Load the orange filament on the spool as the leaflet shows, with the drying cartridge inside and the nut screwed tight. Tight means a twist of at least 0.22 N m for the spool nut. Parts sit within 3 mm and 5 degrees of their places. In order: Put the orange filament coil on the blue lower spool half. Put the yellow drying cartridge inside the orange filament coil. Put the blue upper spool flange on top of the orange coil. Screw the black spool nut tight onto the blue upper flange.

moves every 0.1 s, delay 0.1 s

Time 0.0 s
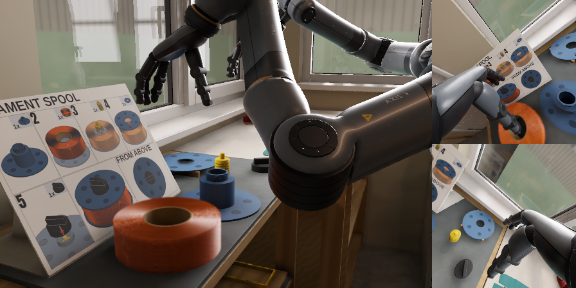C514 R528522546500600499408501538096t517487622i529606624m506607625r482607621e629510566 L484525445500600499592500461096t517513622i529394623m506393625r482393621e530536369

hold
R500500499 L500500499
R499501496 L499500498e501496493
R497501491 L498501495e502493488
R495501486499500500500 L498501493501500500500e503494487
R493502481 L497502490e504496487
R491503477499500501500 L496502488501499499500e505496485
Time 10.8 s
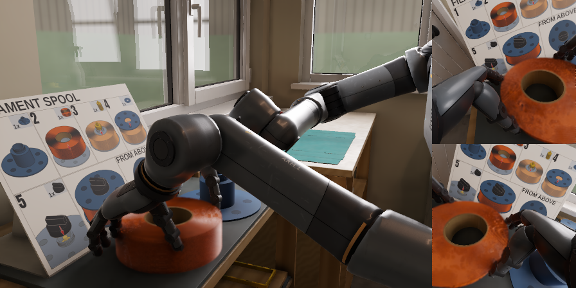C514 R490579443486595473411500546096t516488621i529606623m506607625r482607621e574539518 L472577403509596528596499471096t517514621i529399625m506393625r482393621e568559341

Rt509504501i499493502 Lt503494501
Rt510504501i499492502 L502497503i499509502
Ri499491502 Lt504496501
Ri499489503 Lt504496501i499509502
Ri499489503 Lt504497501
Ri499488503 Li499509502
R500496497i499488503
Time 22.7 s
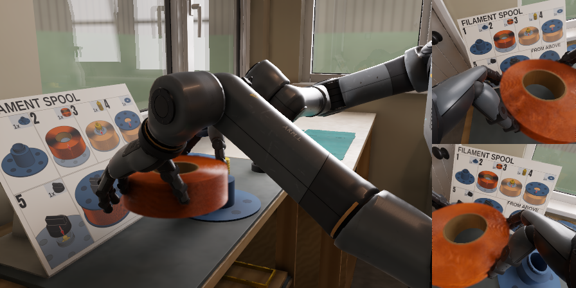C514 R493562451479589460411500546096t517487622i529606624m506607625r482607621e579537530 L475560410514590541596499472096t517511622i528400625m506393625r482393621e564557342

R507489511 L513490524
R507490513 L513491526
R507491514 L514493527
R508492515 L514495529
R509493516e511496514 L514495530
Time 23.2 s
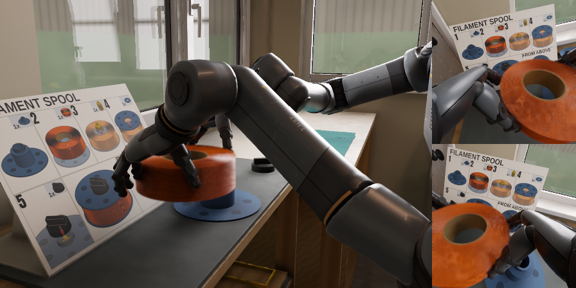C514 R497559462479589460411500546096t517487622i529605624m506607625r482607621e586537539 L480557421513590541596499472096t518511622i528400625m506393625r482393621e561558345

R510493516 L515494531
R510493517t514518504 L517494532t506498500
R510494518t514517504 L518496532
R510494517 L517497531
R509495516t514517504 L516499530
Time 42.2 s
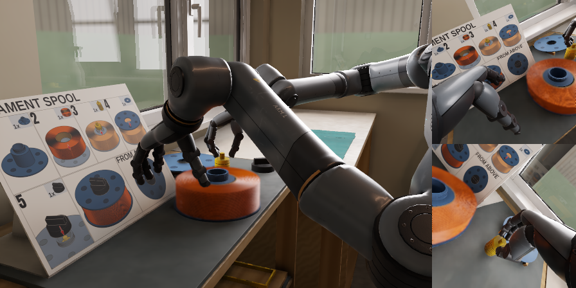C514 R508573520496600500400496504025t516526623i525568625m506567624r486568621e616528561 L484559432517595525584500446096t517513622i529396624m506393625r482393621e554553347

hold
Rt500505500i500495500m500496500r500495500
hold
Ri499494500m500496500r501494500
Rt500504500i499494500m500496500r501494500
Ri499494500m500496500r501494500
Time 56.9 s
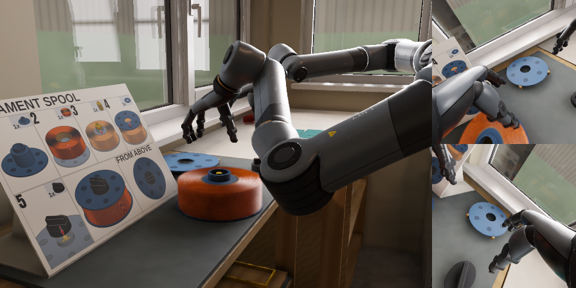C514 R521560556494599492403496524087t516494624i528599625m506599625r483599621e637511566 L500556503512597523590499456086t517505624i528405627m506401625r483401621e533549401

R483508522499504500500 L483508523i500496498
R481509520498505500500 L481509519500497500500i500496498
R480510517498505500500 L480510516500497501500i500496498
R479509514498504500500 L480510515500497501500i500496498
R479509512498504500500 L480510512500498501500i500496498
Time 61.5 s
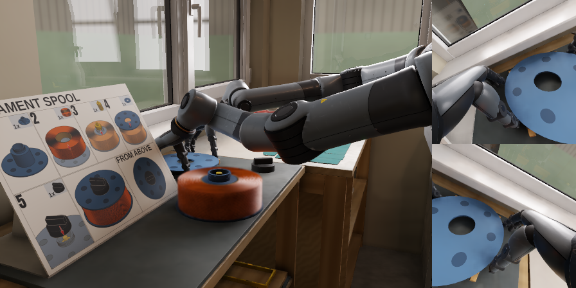C514 R491586570490598481412501548087t516494624i528599625m506599625r483599621e607530557 L470584523506598519596499472086t517505624i528405627m506401625r483401621e538540429

R499500497 Li501494497
L501500502t500499500i501492498r500501500
R499500498t500502501i500499500r500496500 Lt500494501i501496499m500501500r500504500
Rt500507502i500496501m500498500r500495500 L501500501t501490502i500501500m500503500
Rt501512502i500493501m500497500 Lt501489502i500505501r500498500
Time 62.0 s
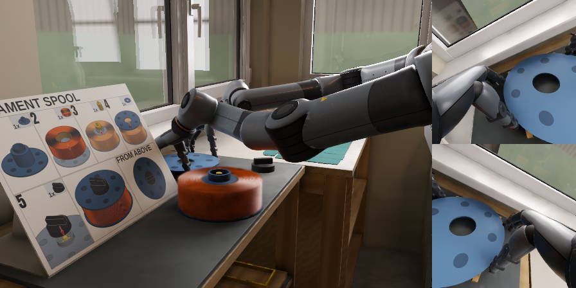C514 R490586569490598481413501548087t516495624i528599625m506599625r483597621e607530557 L470584524506598519596499472087t515504624i528399625m506401625r483403621e539539430

Rt501510502 Li500504501r500501500
Rt501509501m500498500 Lt502494501i500503501r500502500
Rt501503501i500496501m500499500 Lt502498500i500501500
R500499498t501502500r500499500 L501499501t503500500i500501500m500499500
R499497499t502499500i500497501m500501500 L501497501
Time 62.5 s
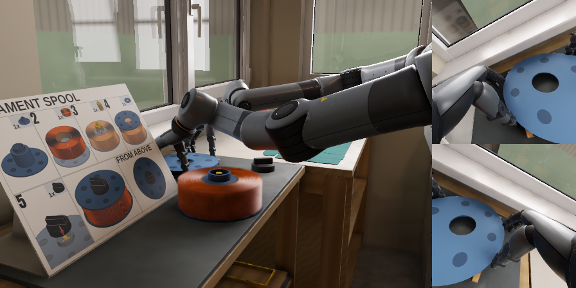C514 R490585569490598481413501549079t515501625i528598625m506596625r483594621e607530557 L470584524506598519596499472082t514501624i528400626m506404625r483405621e538539430

R499496499t502498499i500498500r500499500 L501496501t503500500i500499500
R498494498 L500495501t502500500m500499500
R499493498t502499500i500499500m500501500 L501494501i500498499
R499493498t502498500 L501494501t502500500
R499494498t502498500i500501500m500501500 L501494501i500499499
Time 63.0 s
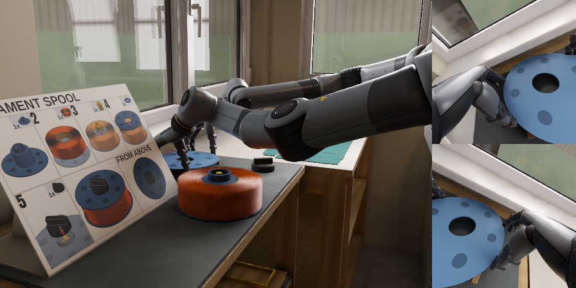C514 R490583569490598481413501548082t515498624i528597625m506597625r483594621e606529557 L470582524506598519596499472085t515503624i528401626m506402625r483405621e538539430

R499496498t502498500 L501495500
R500497498
hold
Rt502504501i500498501
Rt502506501i500496501m500499500
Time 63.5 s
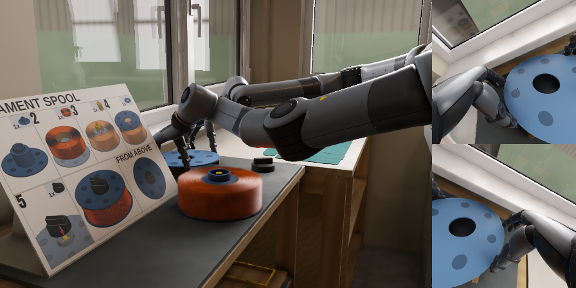C514 R490582569490598481412501548086t515495624i528599625m506597625r483594621e607529558 L470581524506598519596499472085t515504623i528402626m506402625r483405621e538539429

Rt502506501 L500499501m500499500
Rt502505501i500496500
R499498498t502502500i500498500r499506500 L501498502t502501501r500495500
Rt500493499i500504499m500503500 L501498501t501502500i500498499m500499500
R500498499 Li500498499
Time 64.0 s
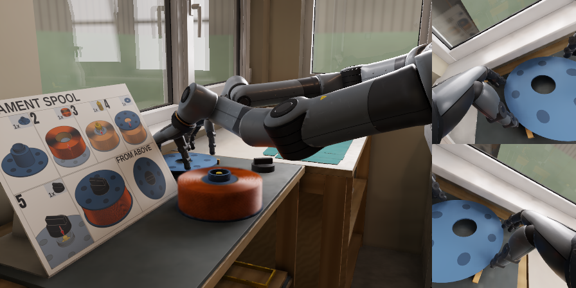C514 R490582568490598481412501548077t517502625i528594626m506597625r483597621e606529557 L470580524506598519596499472086t517505624i528404626m506402625r483403621e538538430

L500498500i500497499
R500498500 L499498500i500496498
R500497500 L499497500i500496498
R501496500 L500496499i500496498
R502495500 L501495499i500496498
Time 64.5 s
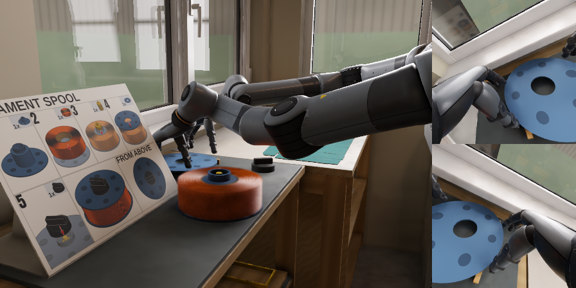C514 R490581568490598481412501548088t516494624i528598625m506600625r483599621e607528558 L470579525506598519596500472086t517506624i528405627m506401625r483401621e538538430

R502494499 L502494498i500496498
R503493498 L503492498i500496498
R504492498 L504491498i500496498
R506491498 L506491498i500496498
R508490497 L508490498i500496498
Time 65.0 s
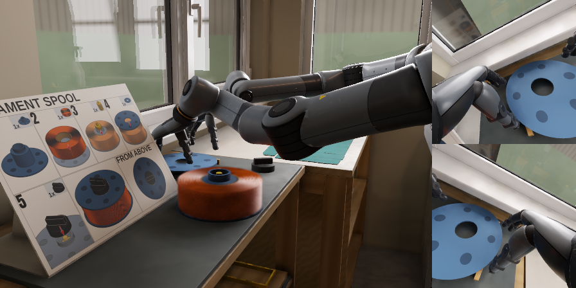C514 R491577568490598481412501548088t516494624i528598625m506600625r483599621e609527559 L472575524506598519596500472086t517506624i528405627m506401625r483401621e537538428

R510490497e510491506 L511491498i500496498e495501491
R512490497 L513491497i500496498
R514490495 L515491496i500496498
R515491494 L516490495i500496498
R517490493 L518490494i500496498
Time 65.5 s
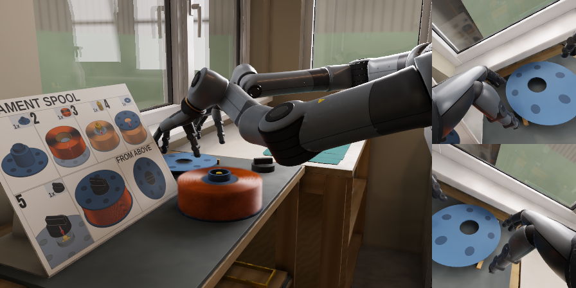C514 R497573566490598481412500548088t516494624i528598625m506600625r483599621e614524562 L477571522506598519596500472086t517506624i528405627m506401625r483401621e535539423

R519490491 L518491491i500496498
R521491490 L520492489i500496498
R521493489 L521492488i500496498
R520493487 L521492487i500496498
R520494485 L521492486i500496498
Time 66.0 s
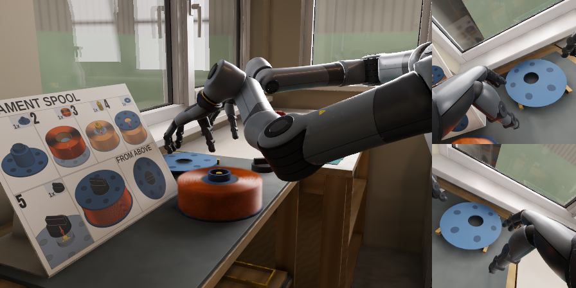C514 R508567561490598481413500548088t516494624i528598625m506600625r483599621e627519565 L489565517506598519596500472086t517506624i528405627m506401625r483401621e534545415

R519494483 L519494483i500496498
R519494482 L519495481i500496498e499507482
R517494480 L518495479i500496498
R516494477 L516495478i500496498
R514495476 L513496476i500496498
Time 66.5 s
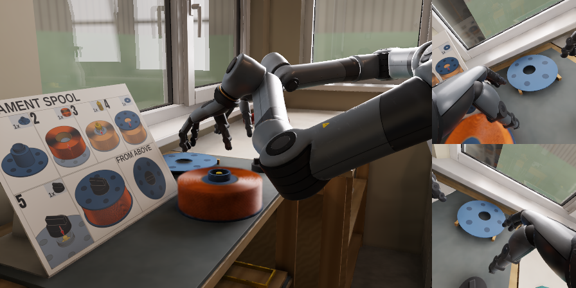C514 R517565552490598481413500548088t516494624i528598625m506600625r483599621e634516566 L498563509506598519596500472086t517506624i528406627m506401625r483401621e534549408

R512495476 L511498474i500496498
R510497474 L510498474i500495498
R507499473 L508497474
R504501472 L505498472
R503501471e493502500 L502500471
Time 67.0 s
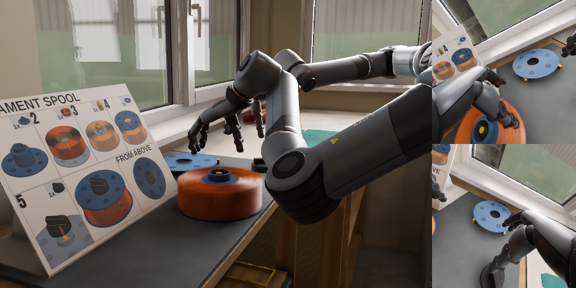C514 R523563539490598481412500548088t516494624i528598625m506600625r483599621e636515566 L504561495506598519596500472086t517506624i528405627m506401625r483401621e535554396

R501500471 L500502471e503504473
R498499472 L500502471i500496498
R497501471 L498501472i500496498
R496503471 L496502472i500496498
R494503472 L494502474i500496498
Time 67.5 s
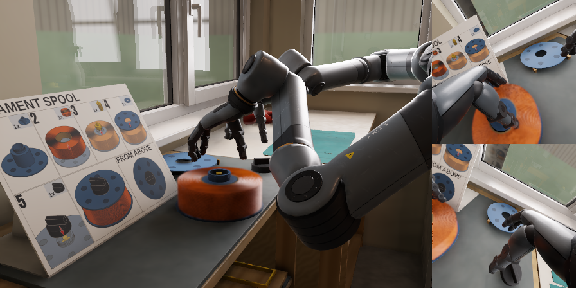C514 R523563522490598481412501548088t516494624i528598625m506600625r483599621e628520565 L504561478506598519596500472086t517506624i528405627m506401625r483401621e539557379

R493502473 L493502475i500496498
R493502475 L492502475i500496498
R493501476 L493502475i500496498
R493501477 L493502477i500496498
R493503479 L493503480i500496498
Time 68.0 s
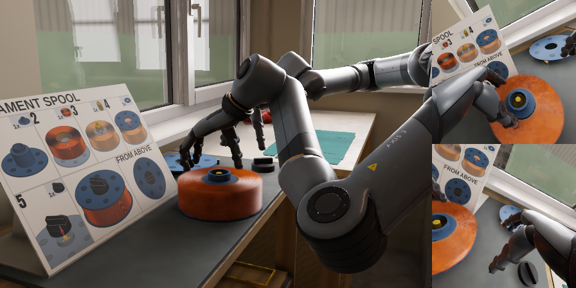C514 R520564509490598481412501548088t516494624i528598625m506600625r483599621e619525563 L501562466506598519596500472086t517506624i528405627m506401625r483401621e542557370

R493503482 L493504482i500496498e506497482
R494503484 L493504483i500496498
R494503486 L494503485i500496498
R494503488 L494503487i500496498
R495503490 L495503490i500496498
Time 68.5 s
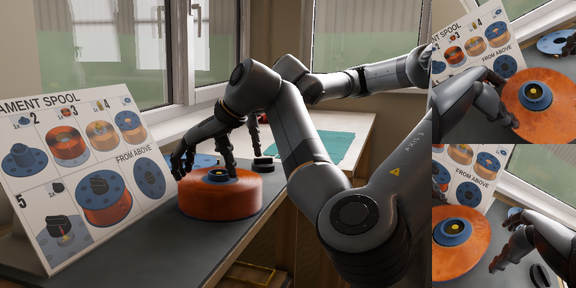C514 R516566499490598481412501548088t516494624i528598625m506600625r483599621e609529558 L497564455506598519596500472086t517506624i528405627m506401625r483401621e546556360

R496503491 L495503491i500496498
R497503493 L496503493i500496498
R497503494 L498502495i500496498
R498502496 L499501496i500496498
R499501497 L499501497i500496498
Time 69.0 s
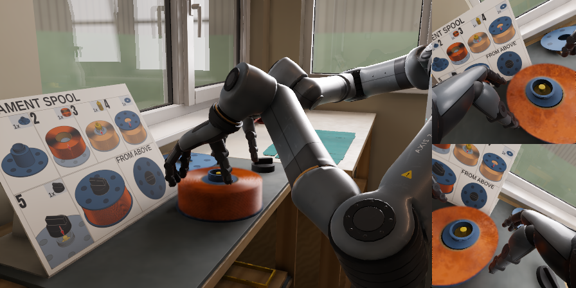C514 R514567495490598481412501548088t516494624i528598625m506600625r483599621e605531556 L495566451506598519596500472086t517506624i528405627m506401625r483401621e548556357

L499501498i500496498
R500501499 Li500496498
Li500496498
R501500500 Li500496498
Li500496498
